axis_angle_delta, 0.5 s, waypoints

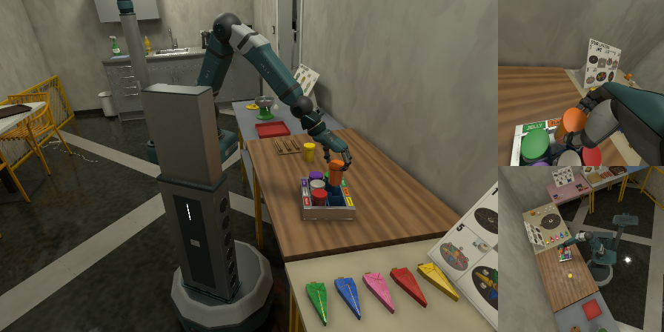R 25 -541 178, 22 -10 -97, -41 -91 0, 46, tips 15 13 124, 22 74 125, 4 73 125. Base. Camera -888 -645 691, 78 38 -50, 41 -91 -6

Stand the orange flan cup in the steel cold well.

position: -0.1 0.0 -3.6; gripper: 3.1; thumb: 0.1 1.6 -0.2; index: -0.1 -1.0 -0.2; middle: 0.0 -0.6 -0.1
base: 0.0 0.0 0.0
